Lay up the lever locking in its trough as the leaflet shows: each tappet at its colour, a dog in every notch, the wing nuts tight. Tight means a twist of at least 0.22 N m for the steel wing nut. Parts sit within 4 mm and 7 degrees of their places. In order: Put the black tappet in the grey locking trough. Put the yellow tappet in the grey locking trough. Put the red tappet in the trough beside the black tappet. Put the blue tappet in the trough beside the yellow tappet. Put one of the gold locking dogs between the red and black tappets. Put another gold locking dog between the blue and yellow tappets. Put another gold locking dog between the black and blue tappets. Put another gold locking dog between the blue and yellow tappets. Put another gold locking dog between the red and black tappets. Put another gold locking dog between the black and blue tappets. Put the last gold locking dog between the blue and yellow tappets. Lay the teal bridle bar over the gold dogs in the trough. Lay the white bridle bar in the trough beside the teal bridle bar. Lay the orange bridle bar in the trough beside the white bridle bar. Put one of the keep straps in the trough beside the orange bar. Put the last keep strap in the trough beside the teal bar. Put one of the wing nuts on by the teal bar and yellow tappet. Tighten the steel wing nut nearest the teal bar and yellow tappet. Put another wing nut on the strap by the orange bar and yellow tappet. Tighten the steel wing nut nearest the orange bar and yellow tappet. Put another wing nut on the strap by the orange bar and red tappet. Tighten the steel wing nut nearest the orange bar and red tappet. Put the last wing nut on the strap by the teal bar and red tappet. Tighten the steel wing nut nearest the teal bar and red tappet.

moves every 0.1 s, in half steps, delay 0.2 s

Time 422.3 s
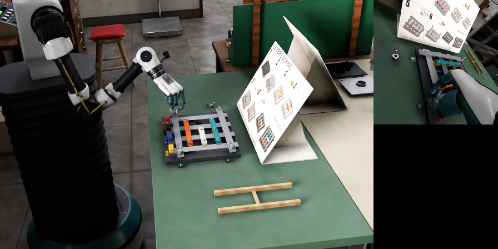C531 R478705629501600502584501446015t515532625i523561626m508563626r490540566l478540559e392701627

Rt500497500i500504500m497501499
R496490491t500495500i500506500m497504499
R496486491
R496478491m497504500
R496468489m498504500
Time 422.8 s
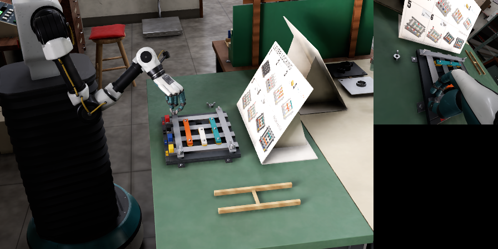C531 R478705629501600503584501446018t515531625i523563625m506563624r490540566l478539560e392701628

R496468489496480497500m498503500
R495478487496456497500t500499500
R492490490496436499500m500501500
R495496497498432500500m502499501
R496498501498432500500m502498501
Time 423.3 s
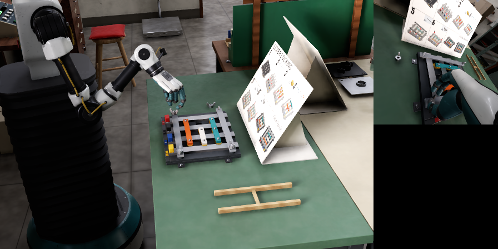C531 R477701628501600502590500457024t515528625i523566625m504568625r490540566l478539560e393701622

R496496501500432498500
R494496499500434498500
R494496499500436500500
R494498501500438500500
R495498503500440500500
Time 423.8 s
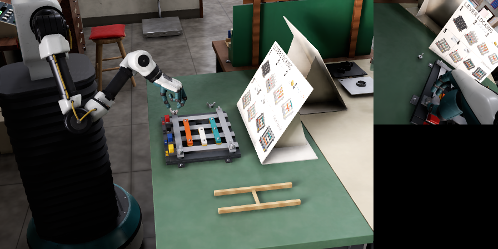C531 R476701626501600500599499516024t515527625i523566625m506566626r490540566l478539560e392688580

R495498503502444500500
R497498504502452500500
R498498502502458500500
R499498504502468500500e544350454
R499498506500478500500
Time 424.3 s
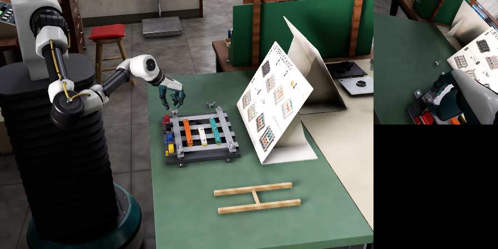C531 R475701625501600499583500555024t515527625i523566625m506566626r490540566l478539560e397660556

Re513464495
hold
hold
hold
hold
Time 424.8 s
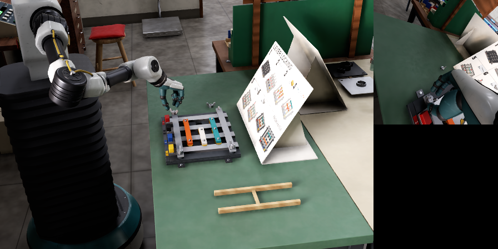C531 R475701626501600500574500568024t515527625i523566625m506566626r490540566l478539560e404640550

hold
Rt500504499i500498499m500498499e491522502
R499502504t501509498i500496499m500496498r500500498l501500498
R499506504t500504499i500499500m500498499r500500499l501500500
R500508502t501507498i500497499m500497499r500500498l501501498
R502510502t501511497i499495499m500495499r500500497l500500497
